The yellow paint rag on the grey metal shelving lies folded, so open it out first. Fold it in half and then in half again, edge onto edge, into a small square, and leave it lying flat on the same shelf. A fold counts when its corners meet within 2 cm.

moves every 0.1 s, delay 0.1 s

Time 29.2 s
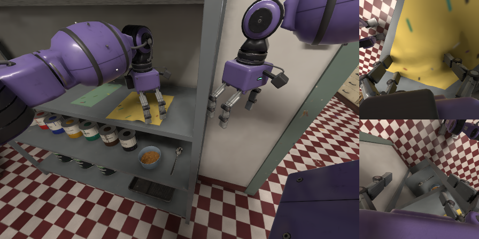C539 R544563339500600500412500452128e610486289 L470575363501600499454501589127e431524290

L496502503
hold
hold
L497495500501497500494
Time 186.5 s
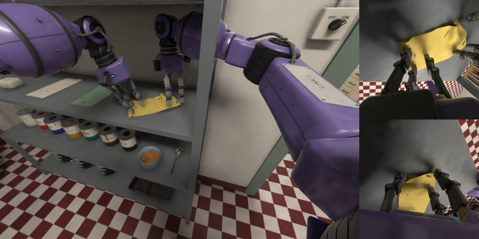C539 R494569381504599486532486406069e558523340 L458568366530595509592469524029e414513280

R506501502502500501500
R506502501504500501500
R504503500506500502500
R501504499506500502500
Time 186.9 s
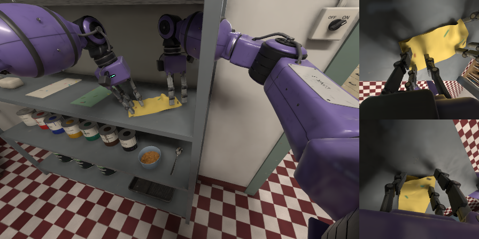C539 R497570382502600492532492406072e563523339 L458568366530595509592469524030e414513280

R500504499505500502500e512497497
R500503499504500501496
R501502499
R501501499500500500490
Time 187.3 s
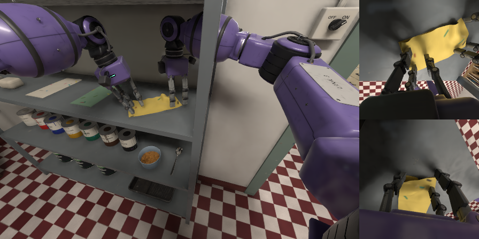C539 R497571381501600499532499405072e567522338 L458568366530595509592469524030e414513280

R501501498499500500490
R500501498499500500490
R500502498
R501502498500500500494
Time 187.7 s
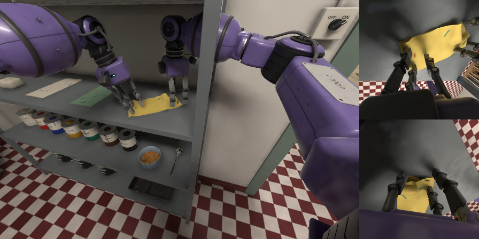C539 R497570381500600499532499405060e568522337 L458568366530595509592469524030e414513280

R501501498
hold
R500502499
hold
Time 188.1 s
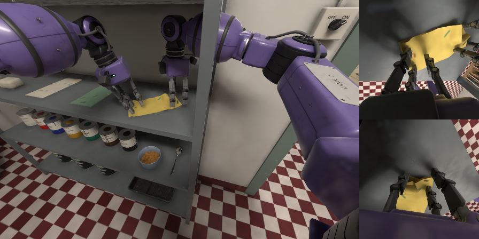C539 R497570380500600499532499405054e569522337 L458568366530595509592469524029e414513280

hold
hold
R501500500501500500500
R501499500503500501494
R501499499503499501500
